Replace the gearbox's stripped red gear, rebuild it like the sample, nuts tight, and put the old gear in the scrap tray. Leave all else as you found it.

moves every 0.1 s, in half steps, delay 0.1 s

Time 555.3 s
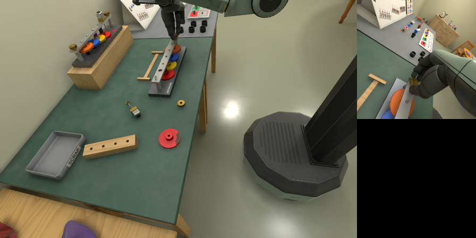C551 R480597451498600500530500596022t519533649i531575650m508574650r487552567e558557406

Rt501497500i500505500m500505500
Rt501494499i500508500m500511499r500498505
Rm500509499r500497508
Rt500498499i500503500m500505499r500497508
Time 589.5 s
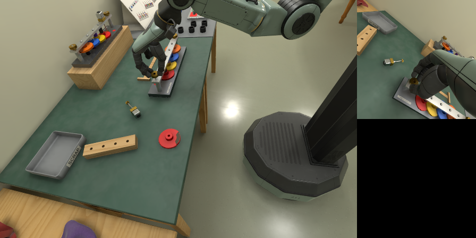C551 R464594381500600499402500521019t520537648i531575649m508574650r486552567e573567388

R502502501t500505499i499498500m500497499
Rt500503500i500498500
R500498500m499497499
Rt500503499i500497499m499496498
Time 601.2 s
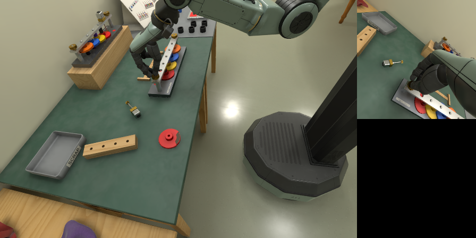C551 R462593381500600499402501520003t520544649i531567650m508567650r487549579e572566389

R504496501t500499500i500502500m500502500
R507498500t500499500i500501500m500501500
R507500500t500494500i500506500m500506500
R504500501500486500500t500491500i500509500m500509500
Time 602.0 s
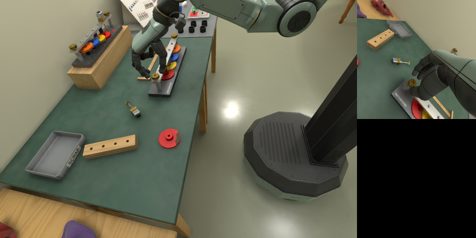C551 R463593381501600500401501485035t519529649i531583650m508583650r487549579e573567392

R499498502500428500500
R500500500498428499500
R500500500498428499500
R500500500498424499500
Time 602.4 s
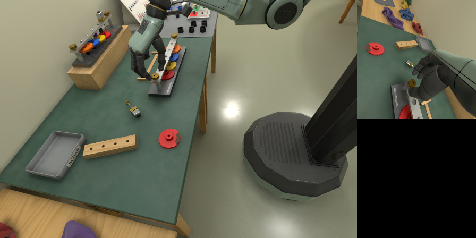C551 R463593381501600501424501436037t519528649i531584650m508584650r487549579e566563398

R499500502498420499500
R499498502498422499500
R499498502498430499500
R500498500500434500500
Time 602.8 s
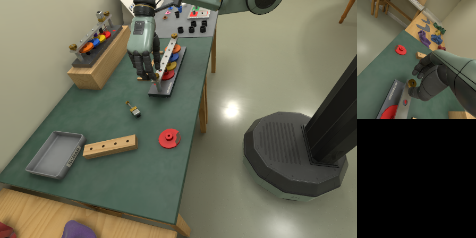C551 R463593381500600501473501404037t519528649i531584650m508584650r487549579e553552402

R501498498500452500500
R501496498498480499500
hold
hold
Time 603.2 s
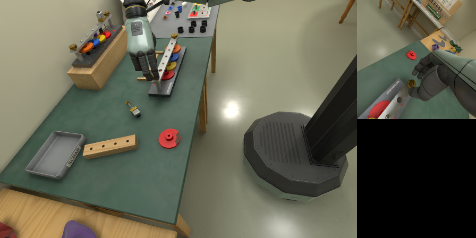C551 R463593381500600500501500400037t519528649i531584650m508584650r487549579e543542403

R499500502t500501500i500499500m500499500
R497504501
R499508502
R500510500
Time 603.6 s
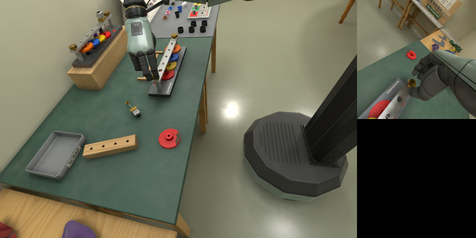C551 R463593381500600500500500400036t519529649i531584650m508583650r487549579e543542403

R500510500
R500510500
R500510500
R500508500
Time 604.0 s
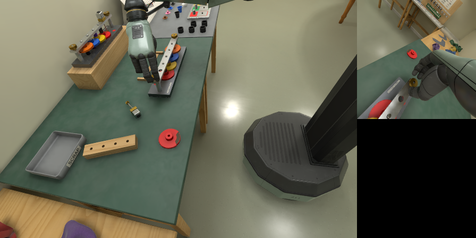C551 R463595381500600500500500400035t520529649i531583650m508583650r487549579e543542403

R500506500
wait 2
Rt500501500i500499500m500499500
R500500500t500504500i500495500m500496500
R500502500t500505500i500494500m500494500
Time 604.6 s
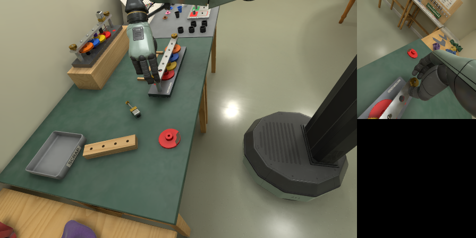C551 R463597381500600500500500400035t520529649i531583650m508583650r487549579e543542403

Rt500505500i500494500m500494500
Rt500505500i500494500m500494500
Rt500505500i500494500m500494500
Rt500499500i500494500m500494500
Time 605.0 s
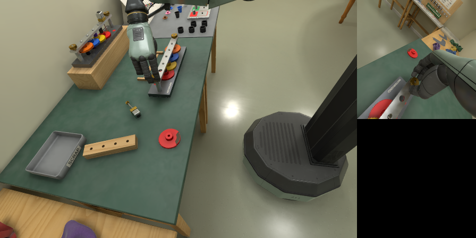C551 R463597381500600500500500400023t520534649i531576650m508576650r487549579e543542403

Rt500505499i499498499m500498499
Rt501510497i499496498m499497497r500500497
Rt501516496i499495498m499495497
Rt501514496r500500496
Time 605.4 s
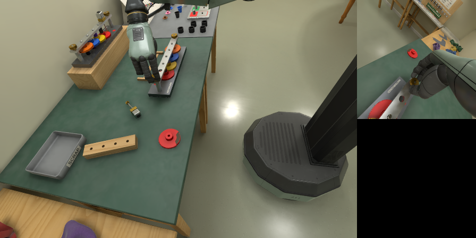C551 R463597381500600500500500400021t519534649i531574650m508574650r487549579e543542403

R500498500500516500500t501514497i499493498m500493498r500500497
R499498497500542500500r500500497
R501500498500558500500r500500497
R500500500500566500500r500501497
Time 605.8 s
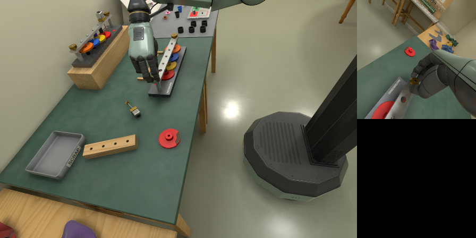C551 R463597381501600500485500401019t520536649i531574650m508574650r487549574e548547403

R500500500500572500500
R501500498502574501500t501513496r500501497
R501500498502572501500
R501500498499572502500r500501497
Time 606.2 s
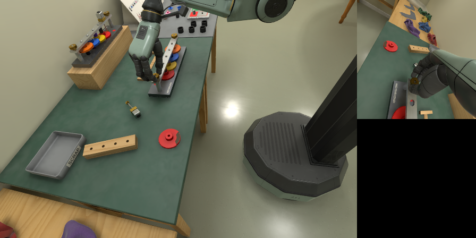C551 R463597381501600500436501423019t519536649i531574650m508574650r487550571e562560400

R501500498500570500500
R501500498500568500500
R501500498502568501500
R501500498503568499500
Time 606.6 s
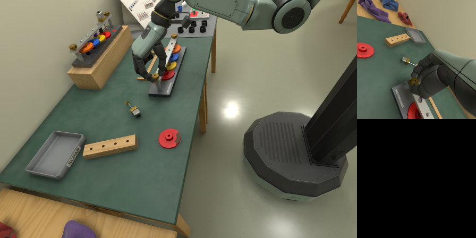C551 R463597381501600499405500468019t519536649i531573650m508574650r487551568e572567395

R501502498501568498500
R501502498500568500500
R501502498503570499500
R500502500501572498500
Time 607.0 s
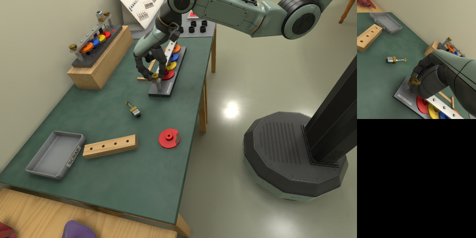C551 R463597381500600498402500520019t519536649i531574650m508574650r487551568e575568389

R500502500501572498500
R503502499502572497500
R500500500502576497500
R500500500502578497500
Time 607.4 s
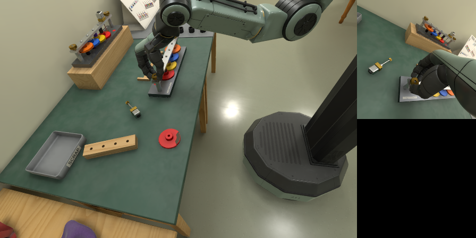C551 R464597381499600498427500569019t519536649i531574650m508574650r487551568e569564382

R503500499501578498500
R503500499501578498500
R502500501499572497500
R502500501499564497500
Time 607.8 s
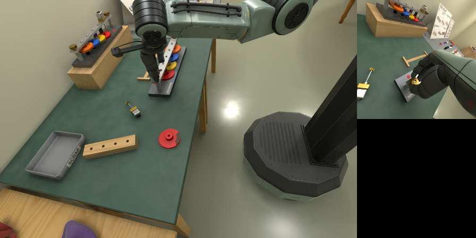C551 R464597381498600499480501598019t520536649i531574650m508574650r487551568e556553375

R502500501499558497500
R504500501499536497500
hold
hold
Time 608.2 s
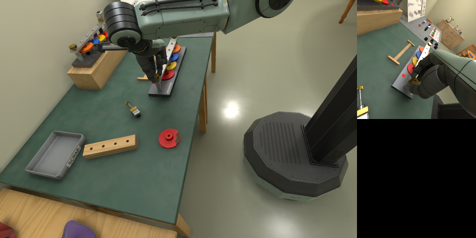C551 R464597380499600500520501598018t520536649i531574650m508573650r487551568e545541373

R502498501500500500500
hold
hold
hold
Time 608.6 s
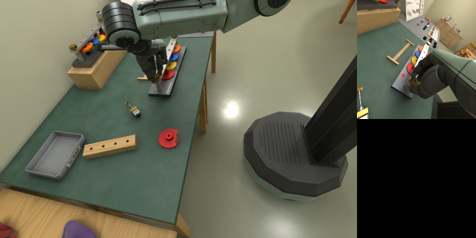C551 R464597380499600500521501598018t521536649i531574650m508573650r487551568e544540373

R502498501500500500500
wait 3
Rt500513497m500495498r500501499
Rt500506499i499497499m500498499
Rt500500499i500501500m499500500r500499500
Rt500499500m500501500r500499501
Ri500501500m500501500
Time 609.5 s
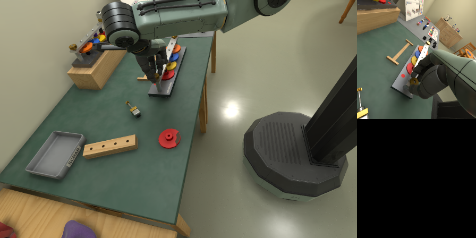C551 R464597381499600500522500598021t521534649i531575650m508574650r487551567e544540373

R500500500i500501500m500501500
Rt500499500i500502500m500502500
Rt500495500i500506500m500506500r500500501
Rt499492500i499508500m500508500r500498506
Rt499495500i499506500r500499506
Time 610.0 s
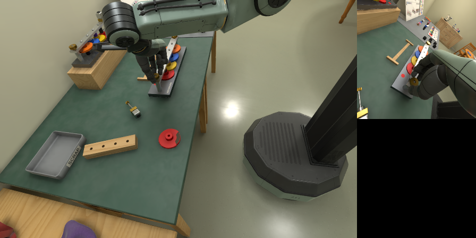C551 R464597381499600500522501598029t521531649i531579650m508578650r487551569e544540373

Rt499500500r500499507
Rr500499506
hold
R500500500500484500500
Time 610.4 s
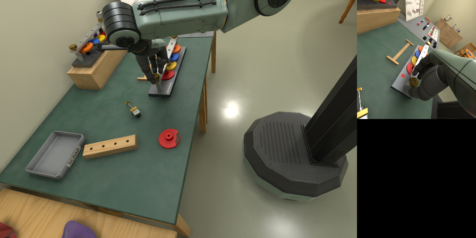C551 R464597381499600500521501598036t520529649i531584650m508583650r487548578e544540373

R500500500500460500500r500500501
R501500498500448500500r500500501
R500500500500446500500
R500500500500436500500
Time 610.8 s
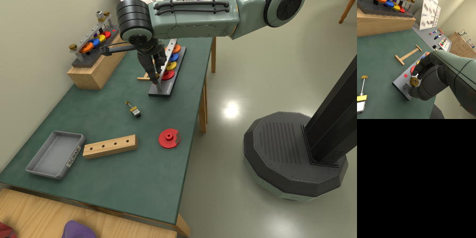C551 R464597380500600499491501600035t519529649i531584650m508583650r487548579e551548374

R500500500499426502500
R500500500499422502500
R502500501501422503500
R502500501501424503500
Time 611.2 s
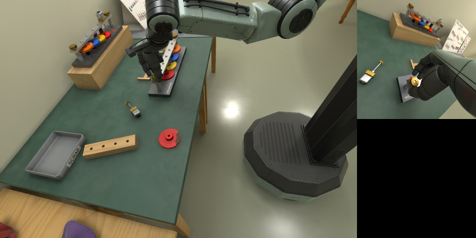C551 R464597381500600499438501579035t519529649i531584650m508583650r487548580e564560379

R500502500500428500500
R498502499500430500500
R498502499497430501500
R500500500497430501500
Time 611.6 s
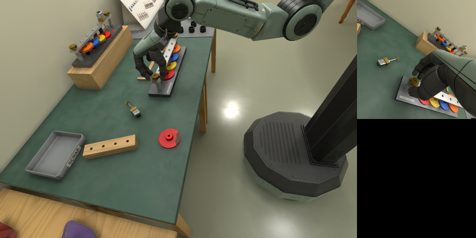C551 R463597381501600500406500534035t519529649i531584650m508583650r487548580e573567386

R501500503497432501500
R501502503497432501500
R500500500497432501500
R500500500498432499500
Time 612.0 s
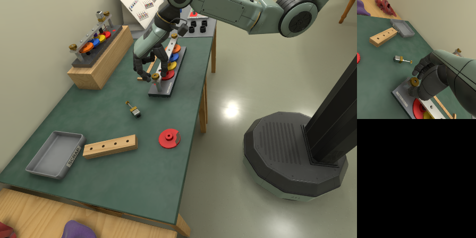C551 R463597381500600500402500481035t519529649i531584650m508583650r487548580e574568392

R500502500498430499500
R499500502498430499500
R499500502498430499500
R500500500498426499500
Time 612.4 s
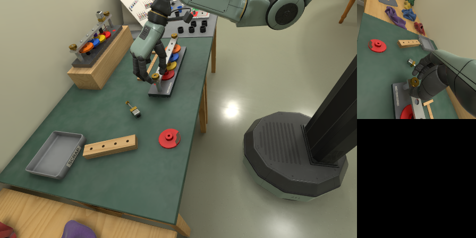C551 R463597381500600501426500433035t519529649i531584650m508583650r487548580e567564398

R501500498499424497500
R498498499498428496500
R498498499498434496500
R500498500498438499500
